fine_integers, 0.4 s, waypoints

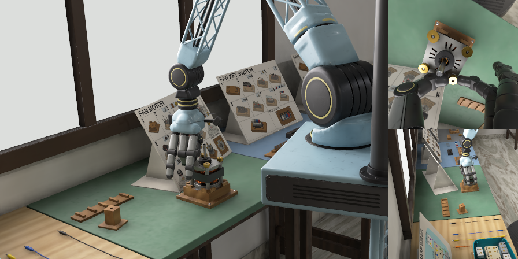R 567 -245 920, 1 0 -100, -9 100 0, 14, tips 0 -20 157, 30 97 175, 0 17 159, -30 98 175. Base. Camera -184 1257 1524, 42 -86 -29, -90 -42 -6
56740,-24509,91952,-1372,31307,21,1395,0,-2037,15711,3035,9704,17520,0,1689,15911,-3034,9801,17528,0,0,0

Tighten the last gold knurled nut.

56740,-24509,91952,-1475,31316,11,1345,0,-2083,15659,3034,9588,17561,0,1706,15920,-3034,9759,17558,4,-1,5
